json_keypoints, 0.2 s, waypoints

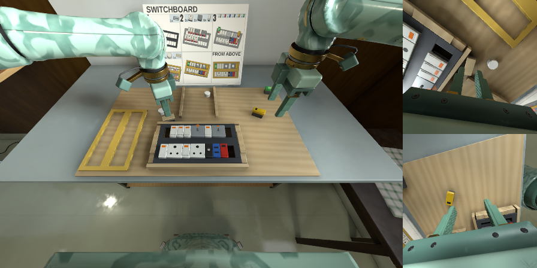R 516 -220 927, 0 0 -100, -100 0 0, 60. L 549 120 873, 0 0 -100, 92 40 0, 24. Base. Head 0 54. Camera 216 0 1198, 58 0 -81, 0 -100 0
{"right": {"points": [516.2, -219.8, 1047.2, 555.7, -220.1, 927.1, 475.8, -220.2, 927.4]}, "left": {"points": [549.2, 119.9, 993.1, 569.6, 128.7, 873.2, 529.3, 111.4, 873.1]}, "base": [0.0, 0.0, 0.000], "head": [0.000, 0.950]}

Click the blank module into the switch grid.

{"right": {"points": [521.9, -218.8, 1043.6, 561.2, -215.3, 923.4, 481.7, -223.1, 923.8]}, "left": {"points": [549.0, 120.8, 994.5, 580.0, 138.3, 874.6, 518.2, 103.7, 874.4]}, "base": [-0.1, 0.0, 0.000]}
